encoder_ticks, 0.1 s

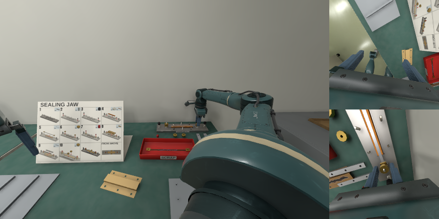R joints 44 94 -58 65 98 -80 -64, 300 -701 882, -1 0 -100, 57 -82 -1, 32. L joints 113 17 -93 79 -69 98 -117, 479 43 1088, 0 0 -100, 0 -100 0, 110. Torso joints 357. Base. Head -51 28. Camera 86 -71 1314, 55 -69 -47, -78 -63 0
2553,3117,1393,2784,3161,1138,1321,32,3329,2240,995,2951,1258,3162,722,110,357,0,0,2048,1464,2364

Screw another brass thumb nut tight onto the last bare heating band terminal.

2547,3122,1392,2788,3169,1147,995,32,3329,2240,995,2952,1258,3162,722,110,357,0,0,2048,1465,2364
